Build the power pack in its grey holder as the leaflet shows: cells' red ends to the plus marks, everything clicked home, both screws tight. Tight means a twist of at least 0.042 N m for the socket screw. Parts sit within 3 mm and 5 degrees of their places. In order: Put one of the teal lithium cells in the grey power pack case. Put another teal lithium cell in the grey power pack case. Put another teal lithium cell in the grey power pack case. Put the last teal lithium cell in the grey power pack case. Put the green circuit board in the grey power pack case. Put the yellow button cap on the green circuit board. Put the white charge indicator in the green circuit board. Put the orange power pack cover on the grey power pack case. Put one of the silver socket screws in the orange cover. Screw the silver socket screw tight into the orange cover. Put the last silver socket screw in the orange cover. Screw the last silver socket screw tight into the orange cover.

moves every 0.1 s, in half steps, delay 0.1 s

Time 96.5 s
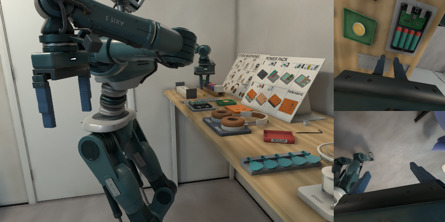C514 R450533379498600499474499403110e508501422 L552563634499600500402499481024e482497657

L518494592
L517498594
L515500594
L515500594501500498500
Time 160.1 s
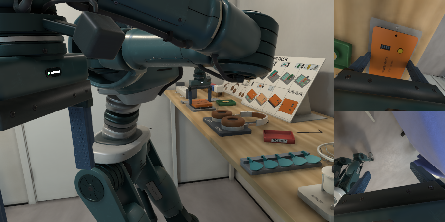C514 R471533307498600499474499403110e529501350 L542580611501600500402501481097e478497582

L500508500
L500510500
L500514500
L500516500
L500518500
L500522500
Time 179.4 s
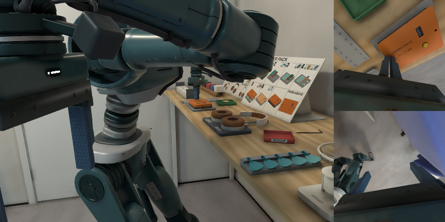C514 R471533307498600499474499403110e529501350 L539577626500600501437501423006e481498583

L500500500500526500500
hold
hold
hold
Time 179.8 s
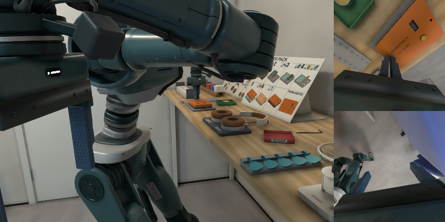C514 R471533307498600499474499403110e529501350 L539577626500600501424500435006e481498583

L500500500500514500500
L500500500500542500500
L500500500500566500500
L500500500500574500500
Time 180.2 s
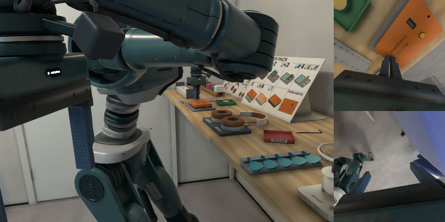C514 R471533307498600499474499403110e529501350 L539577626500600501416500445006e481499583

L500500500500574500500
L500500500498574499500
L500500500498576499500
L500500500500576500500
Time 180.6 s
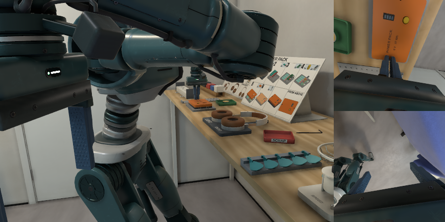C514 R471533307498600499474499403110e529501350 L539577626501600500400501495006e481499583

L500500500500576500500
L500500500500562500500
L500500500500534500500
hold
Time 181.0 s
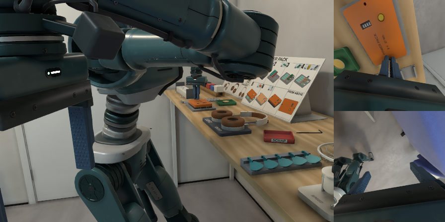C514 R471533307498600499474499403110e529501350 L539577625500600499411501545006e481499583

hold
L500500500500500500515
L500500500500500500507
hold
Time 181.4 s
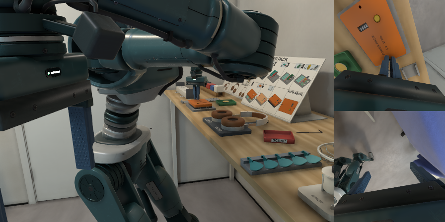C514 R471533307498600499474499403110e529501350 L539577625500600499413501549010e481499583

hold
hold
L500500500500478500500
L500500500500430500500
L500500500500392500500
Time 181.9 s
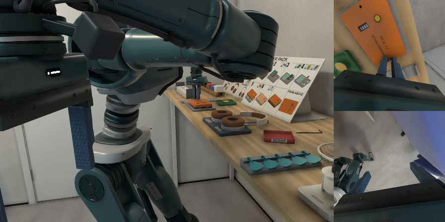C514 R471533307498600499474499403110e529501350 L539577625500600499410501545013e481499583

L500500500500378500500
L500500500500376500500
L500500500502374501500
L501500498502374501500
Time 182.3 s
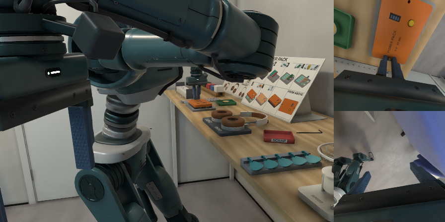C514 R471533307498600499474499403110e529501350 L539577626501600500406501465013e482497583

L501500498500374500500
L502500501500374500500
L501500503500376500500
L500500500500376500500
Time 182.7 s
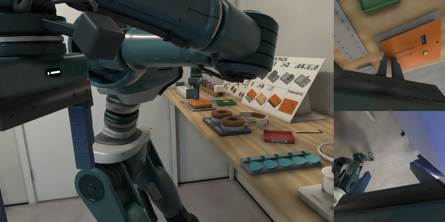C514 R471533307498600499474499403110e529501350 L539577626500600501469501405013e483495583

L498500499500374500500
L501500498500374500500
L500500500502374501500
L500500500500398500500
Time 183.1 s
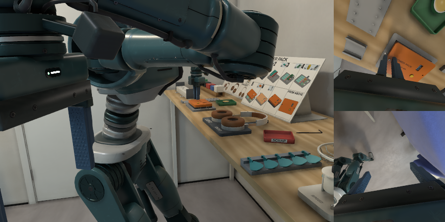C514 R471533307498600499474499403110e529501350 L538577626499600501546501411013e484492584

L498500499500444500500
hold
L500500500
hold
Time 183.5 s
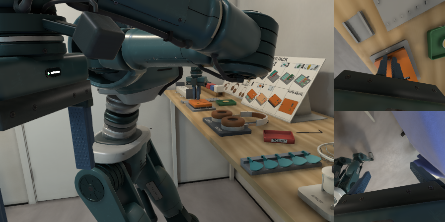C514 R471533307498600499474499403110e529501350 L537577625498600500587502451013e485491583

hold
L500500500500500500496
hold
L500500500500500500497
hold
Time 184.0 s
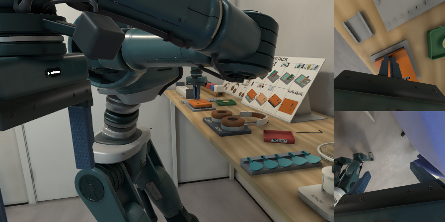C514 R471533307498600499474499403110e529501350 L538577625498600500587502451008e485491583

hold
hold
L500500500500500500497
hold
hold
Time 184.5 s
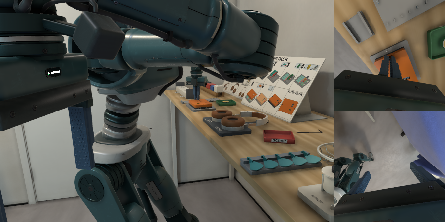C514 R471533307498600499474499403110e529501350 L538577625498600500587502451006e485491583

L500500500500516500505
L500500500500546500500
L500500500500572500500
L500500500500582500500
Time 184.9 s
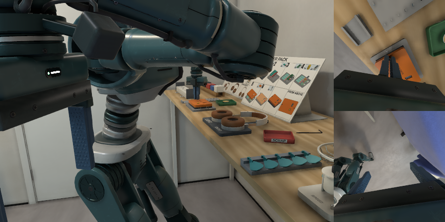C514 R471533307498600499474499403110e529501350 L538577626499600501579502439006e485491584

L500500500500584500500
L500500500498582499500
L500500500498582499500
L500500500500582500500
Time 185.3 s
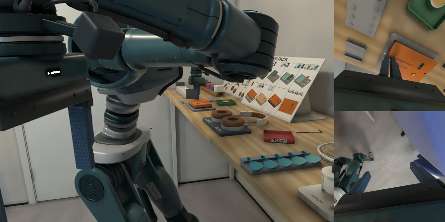C514 R471533307498600499474499403110e529501350 L538577626499600501532501405006e484492583

L500500500500584500500
L500500500500584500500
L500500500500584500500
L500500500500584500500
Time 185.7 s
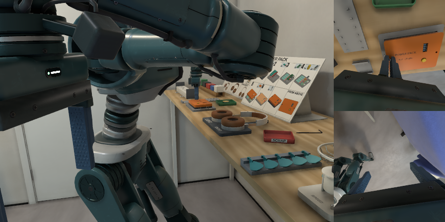C514 R471533307498600499474499403110e529501350 L538577626500600501480501402006e483494583

L500500500500584500500
L500500500500582500500
L500500500500584500500
L500500500500584500500
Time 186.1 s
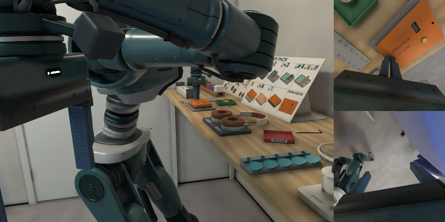C514 R471533307498600499474499403110e529501350 L539577626500600501428501430006e483494583

L500500500500582500500
L500500500500582500500
L500500500500582500500
L500500500500584500500
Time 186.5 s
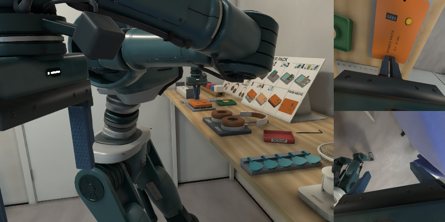C514 R471533307498600499474499403110e529501350 L539577626501600500401501490006e482495583

L500500500500584500500
L500500500500568500500
L500500500499536502500
hold
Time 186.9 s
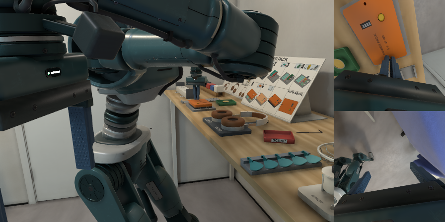C514 R471533307498600499474499403110e529501350 L539577625501600500411501545006e482496583

L500500500500502500500
hold
hold
L500500500500500500514
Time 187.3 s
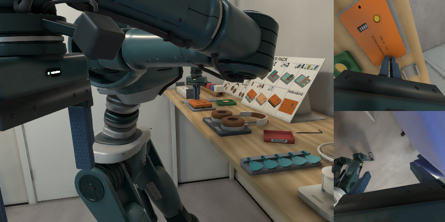C514 R471533307498600499474499403110e529501350 L539577625500600500413500549006e482496583

L500500500500500500507
hold
hold
hold
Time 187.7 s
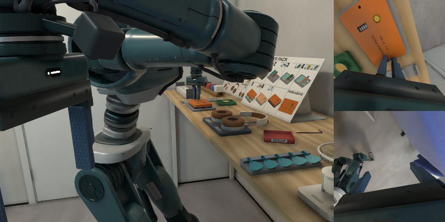C514 R471533307498600499474499403110e529501350 L539577625500600500413500550013e482496583

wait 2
L500500500500478500500
L500500500500430500500
L500500500500392500500
L500500500500378500500
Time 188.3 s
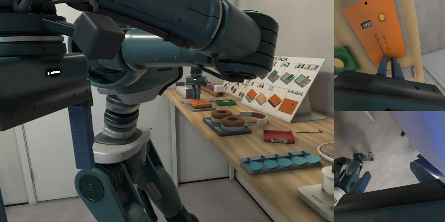C514 R471533307498600499474499403110e529501350 L539577625500600500405500530013e482496583

L500500500500376500500
L500500500502374501500
L500500500502374501500
L502500501500374500500
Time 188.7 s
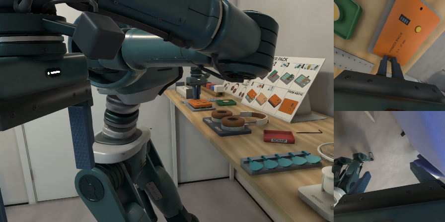C514 R471533307498600499474499403110e529501350 L539577626500600501416500445013e483493583

L502500501500374500500
L500500500500374500500
L498500499500376500500
L500500500500374500500
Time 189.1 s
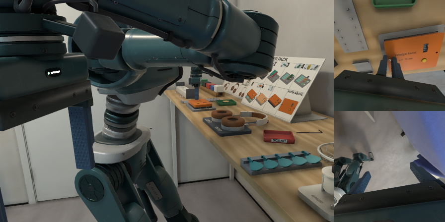C514 R471533307498600499474499403110e529501350 L538577626499600501491501400013e485491584

L500500500500376500500
L500500500502374501500
L501500498500398500500
L501500498500444500500
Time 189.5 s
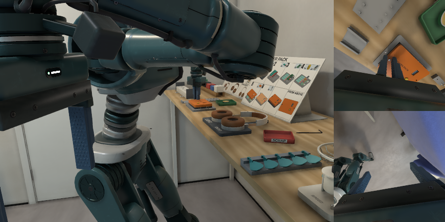C514 R471533307498600499474499403110e529501350 L538577626499600500572501431013e487488583

hold
L499500502500498500500
hold
L500500500
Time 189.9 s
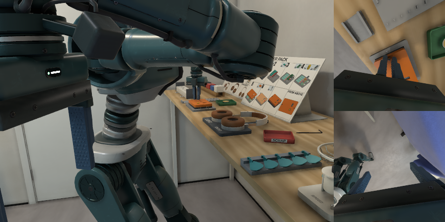C514 R471533307498600499474499403110e529501350 L538577625499600500587501451013e488487583

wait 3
L500500500500500500496
hold
hold
L500500500500500500497
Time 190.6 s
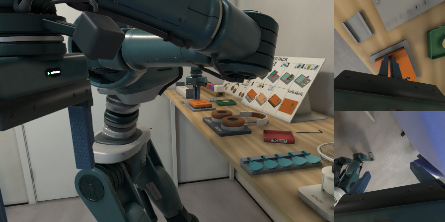C514 R471533307498600499474499403110e529501350 L538577625499600500587501451008e488487583

hold
hold
hold
hold
L500500500500500500505
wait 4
L500500500500516500500
L500500500500546500500
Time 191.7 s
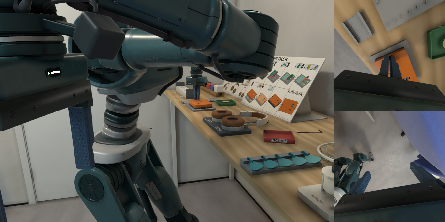C514 R471533307498600499474499403110e529501350 L538577625499600500587501451006e488487583

L500500500500572500500
L500500500500582500500
L500500500500582500500
L500500500500584500500
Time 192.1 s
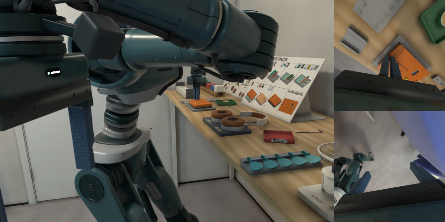C514 R471533307498600499474499403110e529501350 L538577626499600501558501419006e487488583

L500500500500584500500
L500500500498584499500
L500500500498582499500
L500500500500582500500
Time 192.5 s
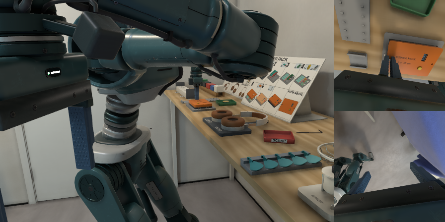C514 R471533307498600499474499403110e529501350 L538577626499600501502501400006e486490584

L500500500500582500500
L500500500500584500500
L500500500500584500500
L500500500500584500500
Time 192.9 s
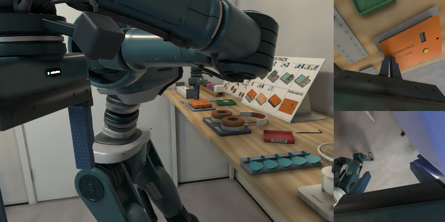C514 R471533307498600499474499403110e529501350 L539577626500600500446500416006e485491584

L500500500500584500500
L500500500500582500500
L500500500500582500500
L500500500500584500500
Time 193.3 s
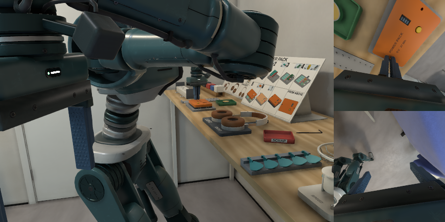C514 R471533307498600499474499403110e529501350 L539577626500600501408500461006e484493583

L500500500500584500500
L500500500498584499500
L498500499498584499500
L500500500500568500500
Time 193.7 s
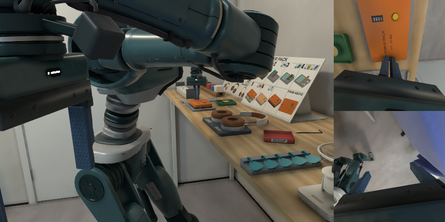C514 R471533307498600499474499403110e529501350 L540577625500600500402500521006e483494583

L500500500500536500500
hold
hold
L500500500500500500515
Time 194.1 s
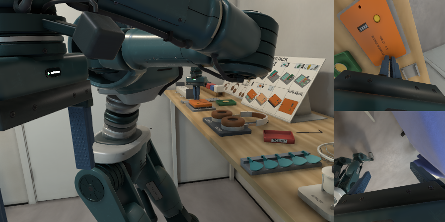C514 R471533307498600499474499403110e529501350 L539577625500600499413501549006e483495583

L500500500500500500507
hold
hold
hold
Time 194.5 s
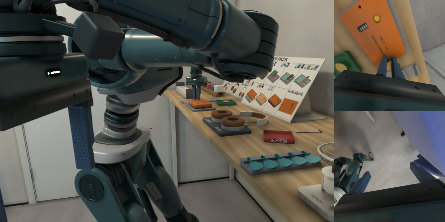C514 R471533307498600499474499403110e529501350 L539577625500600499413501549013e483495583

hold
L500500500500478500500
L500500500500430500500
L500500500500392500500
L502500501500378500500
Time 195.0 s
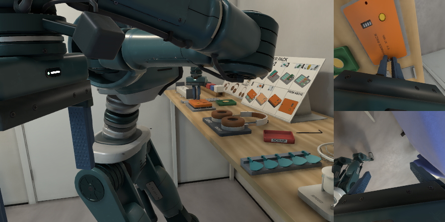C514 R471533307498600499474499403110e529501350 L539577625500600500404501529013e483494583

L502500501502376501500
L500500500502374501500
L500500500500374500500
L500500500500374500500
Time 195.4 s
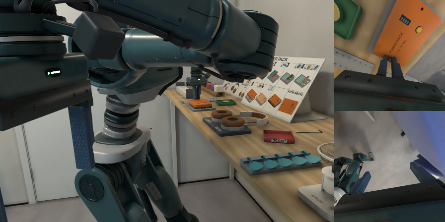C514 R471533307498600499474499403110e529501350 L539577626500600501416501445013e485491583

L500500500500376500500
L500500500502374501500
L500500500502376501500
L501500498500376500500
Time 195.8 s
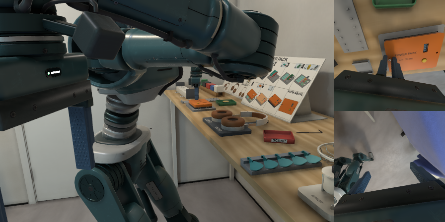C514 R471533307498600499474499403110e529501350 L539577626500600501480501402013e487488583

L501500498501376498500
L500500500500374500500
L500500500500396500500
L500500500500444500500
